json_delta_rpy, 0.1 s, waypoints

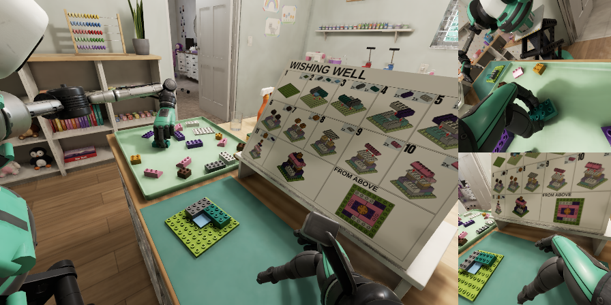R 462 -292 64, 0 70 -72, 100 0 0, 96, tips 15 -12 123, 21 106 124, 4 106 125, -13 107 122, -28 104 102. L 561 325 23, 0 0 -100, 71 70 0, 21, tips 15 -24 125, 24 -60 126, 6 -61 125, -9 -40 58, -22 -40 53. Camera 222 -382 393, 63 62 -48, 72 -70 4

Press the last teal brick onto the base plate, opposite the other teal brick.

{"right": {"position": {"x": 0.3, "y": 0.2, "z": -0.1}, "rotation": {"roll": -0.7, "pitch": -0.1, "yaw": 0.1}}, "left": {"position": {"x": 0.8, "y": 0.0, "z": 5.7}, "rotation": {"roll": 0.3, "pitch": 0.1, "yaw": 0.5}, "grip": 0.05, "thumb": {"thumb_x": 1.0, "thumb_y": -19.1, "thumb_z": -4.8}, "index": {"index_x": -1.6, "index_y": 8.5, "index_z": -2.5}, "middle": {"middle_x": -0.3, "middle_y": 8.2, "middle_z": -3.3}, "ring": {"ring_x": -0.1, "ring_y": -0.5, "ring_z": -0.7}, "little": {"little_x": 0.4, "little_y": -0.5, "little_z": -0.7}}}
